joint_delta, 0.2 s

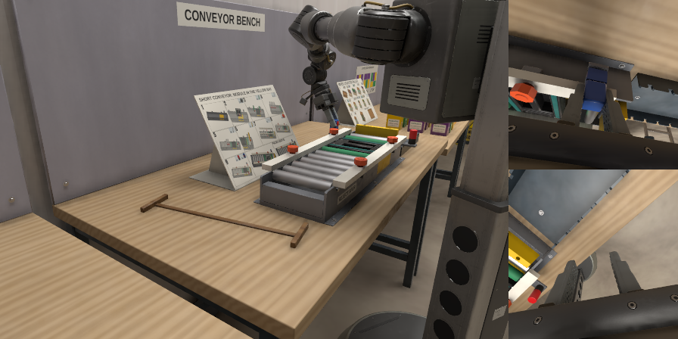R joints 132 49 -130 130 -69 16 -15, 410 -341 1047, 0 0 -100, 0 -100 0, 46. L joints 99 -4 -127 60 -53 55 13, 538 2 938, -42 -24 -87, 50 -87 0, 25. Torso joints 756. Base. Camera -570 850 1214, 86 -39 -33, -41 -91 1

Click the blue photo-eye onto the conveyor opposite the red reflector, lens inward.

R497498499495501501496500 L490495493489505499496475 B500500500
